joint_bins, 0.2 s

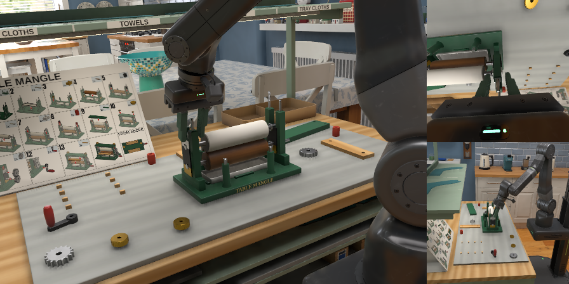R joints -30 21 104 -15 40 41, 498 141 934, 33 0 -94, 0 100 0, 32. Torso joints 376. Base. Camera -240 480 1184, 84 -44 -32, -49 -87 -7

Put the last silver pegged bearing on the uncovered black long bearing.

128 119 121 132 144 122 75 128 128 128 128
